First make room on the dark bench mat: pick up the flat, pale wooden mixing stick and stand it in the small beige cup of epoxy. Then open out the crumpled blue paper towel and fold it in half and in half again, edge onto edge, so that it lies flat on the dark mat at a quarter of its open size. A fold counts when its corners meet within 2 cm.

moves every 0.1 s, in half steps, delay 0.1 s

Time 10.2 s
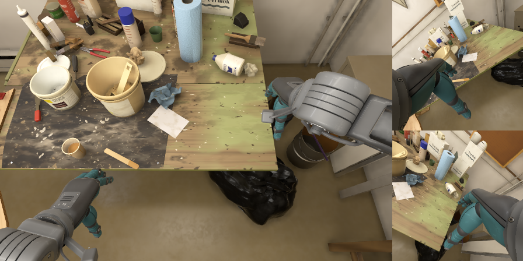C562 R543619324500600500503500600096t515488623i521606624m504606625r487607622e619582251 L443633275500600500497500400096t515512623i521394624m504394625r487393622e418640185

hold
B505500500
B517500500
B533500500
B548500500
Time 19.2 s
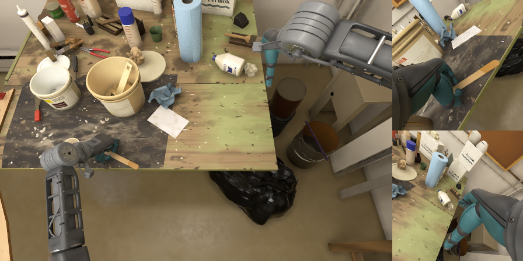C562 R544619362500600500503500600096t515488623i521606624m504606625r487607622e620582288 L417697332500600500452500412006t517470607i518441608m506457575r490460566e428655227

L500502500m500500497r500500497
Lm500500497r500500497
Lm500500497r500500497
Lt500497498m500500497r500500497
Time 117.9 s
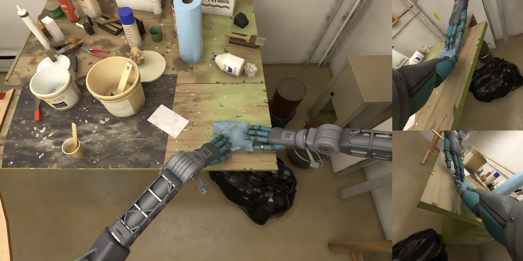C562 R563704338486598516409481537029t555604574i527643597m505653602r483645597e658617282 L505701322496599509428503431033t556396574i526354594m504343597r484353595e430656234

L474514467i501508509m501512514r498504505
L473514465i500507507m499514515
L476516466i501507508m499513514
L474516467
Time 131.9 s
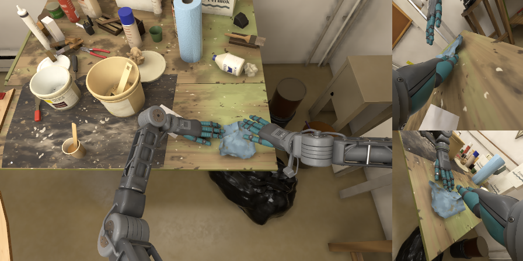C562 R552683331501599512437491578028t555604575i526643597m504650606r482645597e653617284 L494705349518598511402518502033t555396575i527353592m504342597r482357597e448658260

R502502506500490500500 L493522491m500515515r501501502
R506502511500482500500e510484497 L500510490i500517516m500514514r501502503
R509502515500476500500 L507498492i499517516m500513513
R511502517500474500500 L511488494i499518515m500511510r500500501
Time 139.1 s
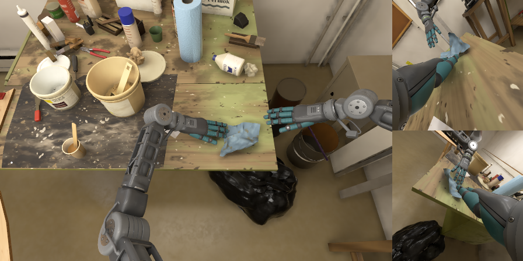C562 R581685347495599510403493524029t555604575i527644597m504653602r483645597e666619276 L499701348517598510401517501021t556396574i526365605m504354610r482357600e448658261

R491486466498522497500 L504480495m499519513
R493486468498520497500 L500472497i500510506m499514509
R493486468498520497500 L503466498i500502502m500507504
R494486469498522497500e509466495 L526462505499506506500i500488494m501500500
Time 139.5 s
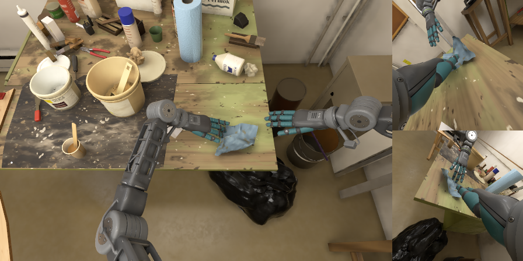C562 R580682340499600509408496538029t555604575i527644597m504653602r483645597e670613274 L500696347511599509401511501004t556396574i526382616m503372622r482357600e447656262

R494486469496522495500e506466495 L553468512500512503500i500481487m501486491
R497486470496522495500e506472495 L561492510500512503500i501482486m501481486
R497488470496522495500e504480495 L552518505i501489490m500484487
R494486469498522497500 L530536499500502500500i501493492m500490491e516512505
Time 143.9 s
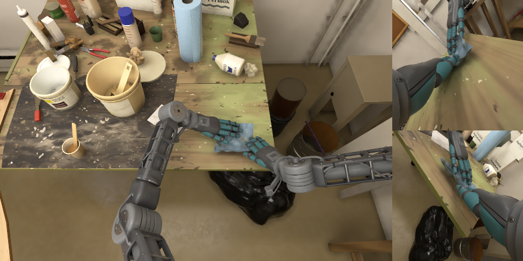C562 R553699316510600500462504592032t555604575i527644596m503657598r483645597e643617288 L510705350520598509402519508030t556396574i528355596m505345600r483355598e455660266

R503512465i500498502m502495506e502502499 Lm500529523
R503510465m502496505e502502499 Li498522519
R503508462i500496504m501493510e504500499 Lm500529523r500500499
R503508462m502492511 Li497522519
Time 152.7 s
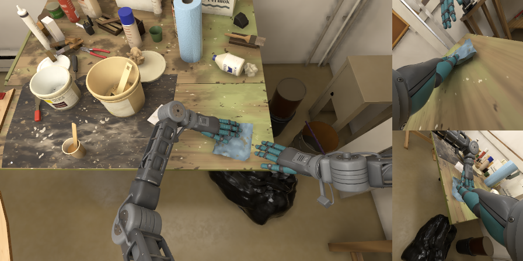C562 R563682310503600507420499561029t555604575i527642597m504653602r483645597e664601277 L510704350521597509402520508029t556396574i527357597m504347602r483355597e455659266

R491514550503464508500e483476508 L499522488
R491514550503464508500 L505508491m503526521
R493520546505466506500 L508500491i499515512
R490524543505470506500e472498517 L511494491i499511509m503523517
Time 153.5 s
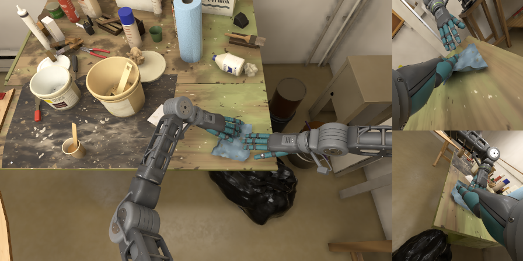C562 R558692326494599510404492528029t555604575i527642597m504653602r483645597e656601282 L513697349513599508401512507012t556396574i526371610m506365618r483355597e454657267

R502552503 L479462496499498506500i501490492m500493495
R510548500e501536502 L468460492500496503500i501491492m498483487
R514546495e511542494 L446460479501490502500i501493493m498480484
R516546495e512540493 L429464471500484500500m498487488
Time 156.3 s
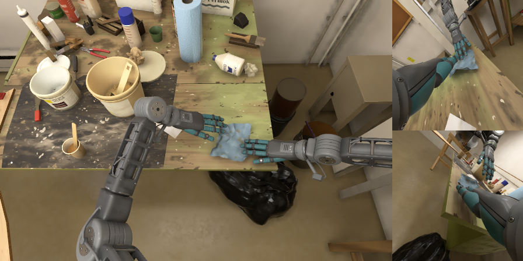C562 R559705327485598515405481527030t555604575i527644596m504654601r482643600e659615281 L494683343508599510400509495029t556396574i527356597m504347602r483355597e439652257

Rr500501499 L517510492500518500500
L524518492499526498500
Ri499480517m502481517r500501498 L525526490497526500500
Rr500501498 L522544493498518501500
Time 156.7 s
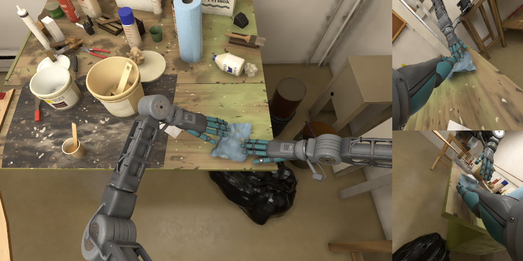C562 R559705327485598514405481527030t555604575i527644596m504654601r482644599e659615281 L497686342510599509401509508029t556396574i527356597m504347602r483355597e442652259

Rr500500499 L515556493500510500500
Ri498480517r500499500 L509560493
Rm502481518r500500499 L504552495
Ri498480517r500503495 L498544497
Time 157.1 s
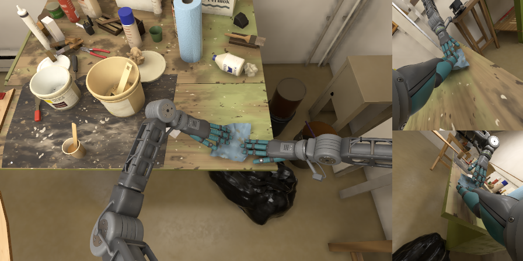C562 R559705327485598515405481527030t555604575i527643597m504654601r482642601e659615281 L499695341510599508401509515029t556396574i527356597m504347602r483355597e445655260

Rm503481517r500504494 L490540497
Rm503482516r500504493 L483534498
Rr500500499 L479532499r500500501
L477524500
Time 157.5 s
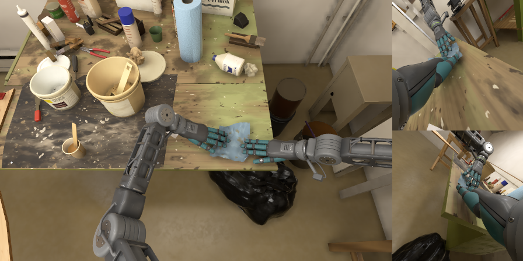C562 R559705327485598515405481527030t555604575i527643597m504654602r482643600e659615281 L496703342511599508402510515032t556396574i527354594m504343597r483354595e446657259

Ri498481517m502481517r500499501 L474520500m500504505
Rr500503496 L470514498i500505506m500507509r499502503
Rr500500499 L470512498i500506507m500508510r500503503
Rr500504494 L469512496i500507508m500507509r500503503
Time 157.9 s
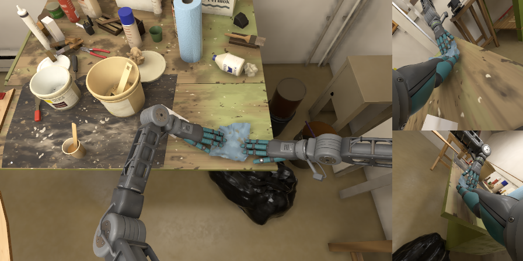C562 R560705327485598514405481526030t555604575i527643597m504654602r483642601e659615281 L492704343513599508402512515033t556396574i526353592m505342596r482354596e446657259

Rm503481516r500501498 L470512498i501506507m500508509
Ri498481516r500504492 L469512496i501508509m499511513r500502502
Ri498481516r500501496 L468512497i501509510m500510511r500503503
Rr500503494 L468512497i501507508m500510512
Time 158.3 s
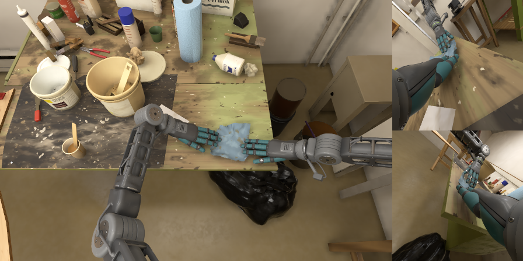C562 R560705327485598514405481526030t555604575i527643597m504654602r483644598e659615281 L488704344513599508402512515033t556396574i527354593m504342596r482355597e445656260

Rr500500501 L466512499i500507508m500513514
Rr500499503 L465512497i500509511m500512513
Rm503480517r500498503 L465512497i500508509m500513514r501502503
Rr500500501 L460512498i499510511m500516517
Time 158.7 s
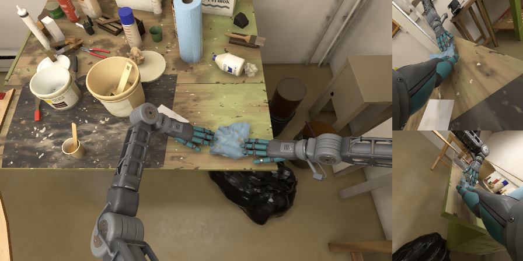C562 R560705327485598514405482526030t555604575i527644597m504654601r482645597e658615281 L484704345513599508402512515032t556396574i527354593m504343597r482356598e445655260

L463514498i499510511m500514515r501501502e490488503
L470512498m500515515r500501501
L474510495
Rm502480517r500500499 L485494494i500508508m501514513r500499499
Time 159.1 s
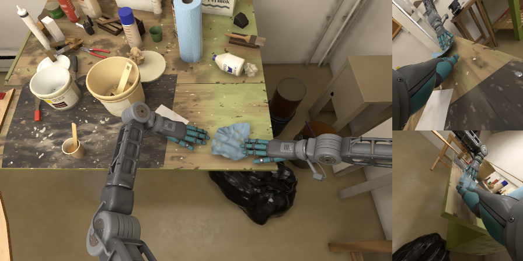C562 R559705327484598514405481526029t555604575i527643597m505653602r482645598e659615281 L478703346514599508402513515028t556396574i526358598m503347602r483357600e443653261

L495476494m501513512r500498497
Rr500500499 L502452493i500507506
L505434494i501499498m501507506
Rr500500501 L505430496i500493493m501496497
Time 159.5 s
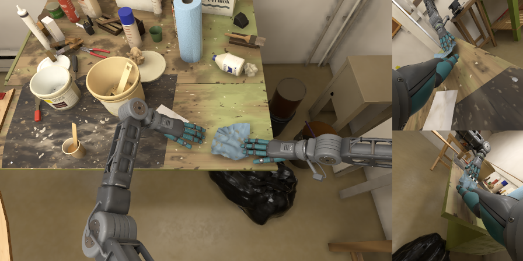C562 R559705327484598514405481527029t555604575i526643597m504653602r482645597e659615281 L477696345511599508402510514018t556396574i526365606m504359614r483356598e442651261

Rm503480518 L503440498m500490491
Ri499482516 L503466498i500495495m500490491
L504488495m500492492
Rr500500499
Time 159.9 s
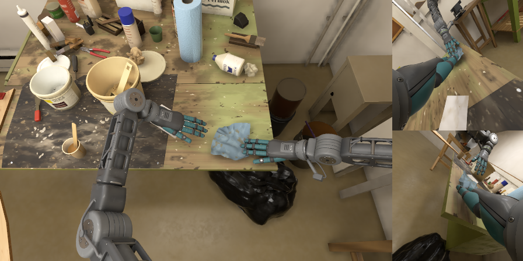C562 R560705327484598515405481527030t555604575i527643597m505654602r482645598e659615281 L477686345510599508401509514027t556396574i527357598m505350605r483355597e440648261

L502502496
Rr500500499
L511502489500498500500
L531502471500494500500
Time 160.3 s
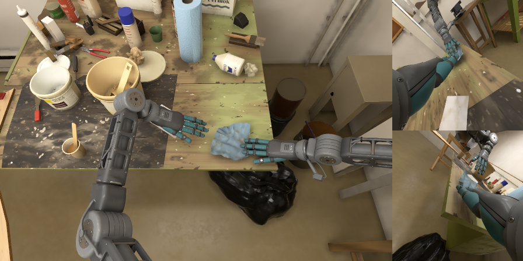C562 R560705327484598515406481527030t555604575i527643597m505654602r482645597e659615281 L477686345510599508401509514029t556396574i527357597m505347602r483355597e440648261

Ri498482515 L550504451500488500500
L566504436500484500500
Rm502479518 L577504430500482500500
L579506429499482498500e474506447
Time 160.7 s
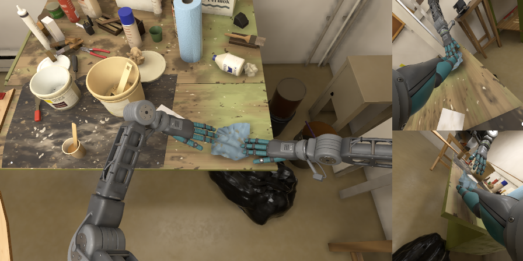C562 R559705327484598515406481527029t555604575i527643597m505654602r482645597e659615281 L487686336509599509401508506029t556396574i527357597m505346602r483355597e436650254

Ri498483515 L567518440499486498500e480504458
L543538461499492498500
L524554482
L509558493
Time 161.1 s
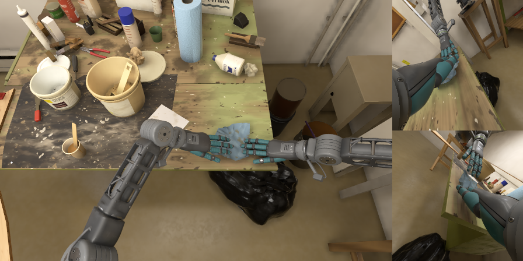C562 R559705327484598515406481527029t555604575i526643597m504653602r482645597e659615281 L499691326508599509400508497029t556396574i527357597m505346602r483355597e432652245

L502552496
Rm502479517 L495544496
L488538497
Ri499484515 L484536495
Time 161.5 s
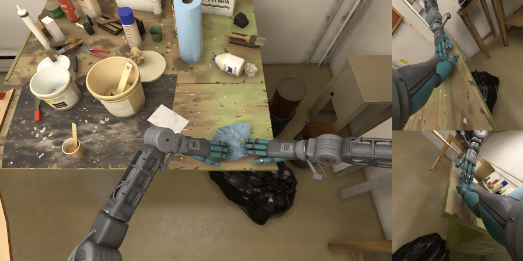C562 R559705327484598515405481527029t555604575i526643597m504653602r482645597e659615281 L498701326508599509400509497029t556396574i527357597m505346602r483355597e433655243

L479530496
Rm502479518 L474524495
Ri499484514 L468518495m500503504
Ri499484514 L464514495i500505506m500505506
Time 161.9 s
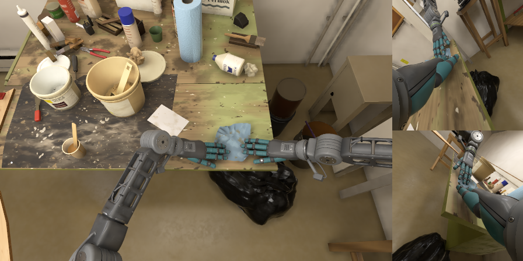C562 R560705327485598514405481526030t555604575i527644596m504654601r482645597e659615281 L495704326511599510401511498034t556396574i527352591m504341595r482354596e433656242

Ri498483515 L461510495i500507508m500508510r500502503
L465510494i500505507m501507508
L464512495499498506500i499506507m501511512r500502503
L462512497i499506508m501512513r500503504
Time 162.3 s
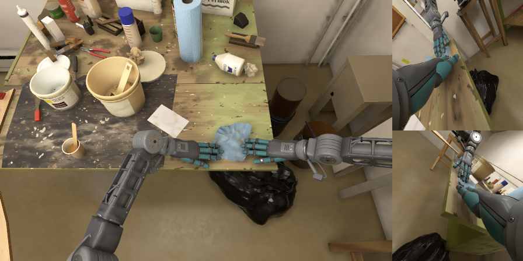C562 R560705327484598515405481527030t555604575i527644597m504654601r482645597e659615281 L489704327511599510401511498033t556396574i528353592m504342595r482353595e432655241

L464510495i498508510m501509511
L464512495i499508509m500513515
Rm502478519 L464512495i499507508m500510512
L464514495m500514515r500502502
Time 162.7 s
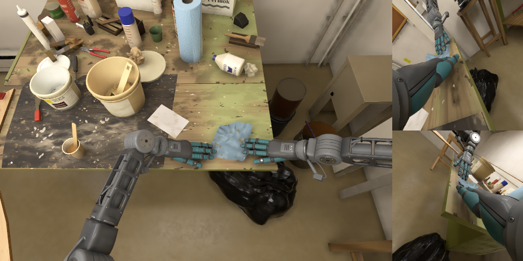C562 R560705327484598515405481526030t555604575i527644597m504654601r482645597e659615281 L483704327512599510401512498032t556396574i526355595m505343597r482355598e430653239

L462512494i500507508
L465512494m500514515
Rm502478520 L469500496m499515515
L482484496m499516516r500500499
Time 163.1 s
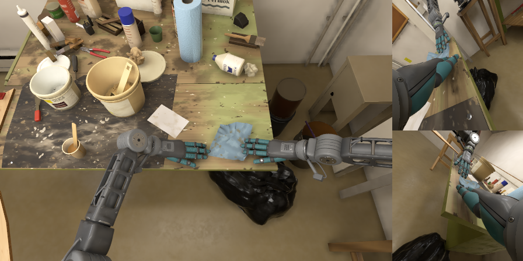C562 R560705327485598515405481526030t555604575i527644597m504654601r482645597e659615281 L478703328512599510401512497030t556396574i526356596m505345600r482357599e429652239

Rm502477520 L496462495i501506506m500514513r500499498
L502440496m500511510r500498498
L503428498i500497496m500507505
L503432498i500495494m500492493
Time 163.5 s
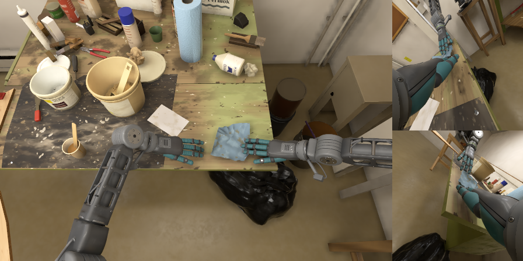C562 R560705327484598515406481527030t555604575i526643597m504654602r482645597e659615281 L476694328509599510400509497020t556396574i527362603m504360614r482355597e428649239

L502452496i500495495m500489490
Rm502479518 L502476496i500497497m500488489
hold
hold
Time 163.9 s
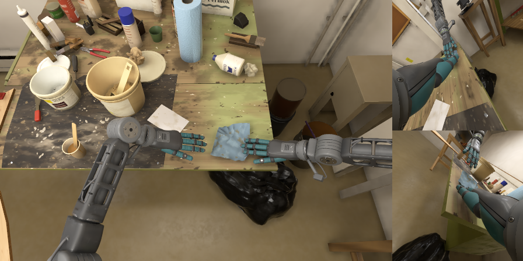C562 R560705327484598515406481527030t555604575i526643597m504654602r482645597e659615281 L476686328508599510400509497028t556396574i527357597m504348604r482355597e426646240

Rm502478518
Ri499484514
hold
hold
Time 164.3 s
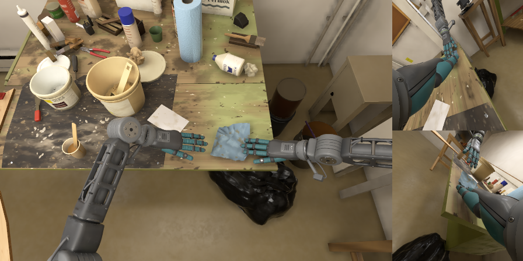C562 R560705327484598515406481527029t555604575i526643598m504653602r482645597e659615281 L476686328508599510400509497029t556396574i527356597m504347602r482355597e426646240

Ri499485513 L502504493
Rm502478518
hold
hold
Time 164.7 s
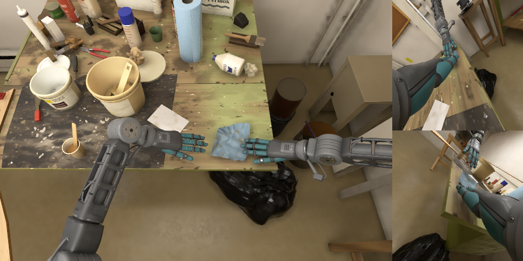C562 R560705327484598515406481527029t555604575i526643598m504653602r482645597e659615281 L476686327508599510400509497029t556396574i527356597m504347602r482355597e426646240

hold
Ri499486513m502478519
hold
R513532490
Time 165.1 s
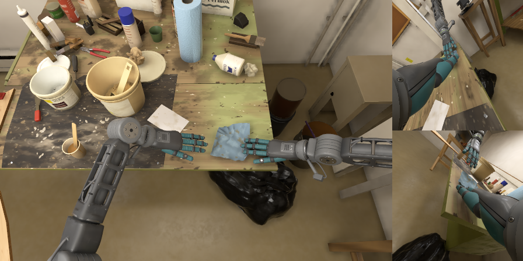C562 R560705327484598515406481527029t555604575i526643597m504654602r482645597e659615281 L476686327508599510400509497029t556396574i527356597m504347602r482355597e426646240

R507520492i499486513
R499508496
R495498496
R492488496i499490508m502481515
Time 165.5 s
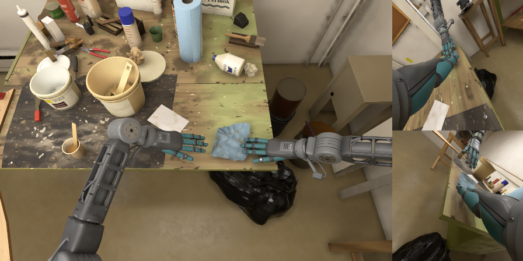C562 R559702327487598513405484527024t555604575i526637604m504648608r482645597e658614282 L477686327508599510400509497029t556396574i527356597m504347602r482355597e426646240

R490480497i500494505m502485512
R494474499i500499501m502489508e483468511
R500466500i500504496m502492505e491466505
R504460499i501510490m501500500
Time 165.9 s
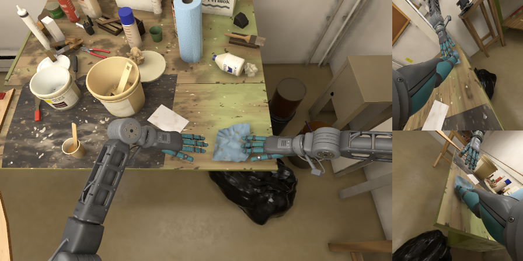C562 R558698327492599511404489527015t555604575i526632608m506636617r482645597e656610283 L477686327508599509400509497029t556396574i527356597m504347602r482355597e426646240

R505456504i501509492m499511491
R512458526499496498500i500506494m498517486
R518462549499490498500i500503497m498514487
R520474565500486500500i500502498m499508492
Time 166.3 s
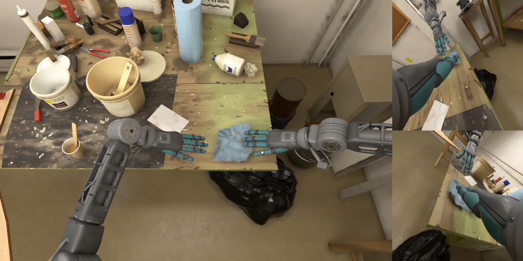C562 R559689330494599511404491526026t556604575i527641599m505649607r482645597e658606282 L477686327508599509400509497029t556396574i527356597m504347602r482355597e426646240

R519492566500486500500
R512520554500488500500
R501544537500492500500
R498556520e476538508
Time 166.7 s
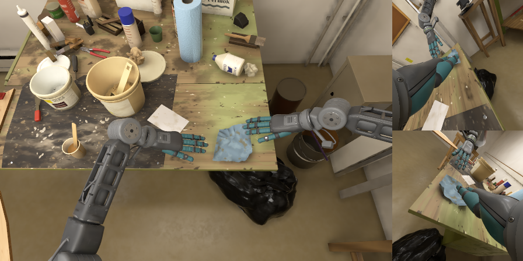C562 R563691342493599509402491517030t555604575i527643597m505653602r482645597e656617283 L477686327508599509400509497029t556396574i527356597m504347602r482355597e426646240

R499556508502498499500e484526505
R505550504 Le498496501
R510548500
R514544499
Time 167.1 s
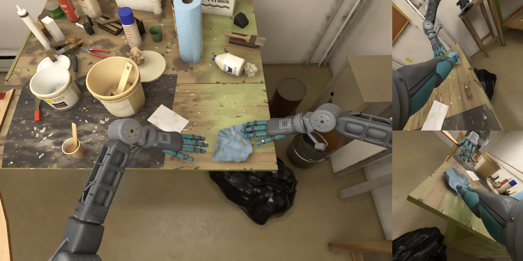C562 R563700343493599510402492516030t555604575i527643597m505653602r482645597e653621283 L477686327508599509400509497029t556396574i527356597m504347602r482355597e426646240

R518546496
R519542495500500500500
R518544494i500496505m499496505r500500501
R515538493i500493508m499493509r500499502
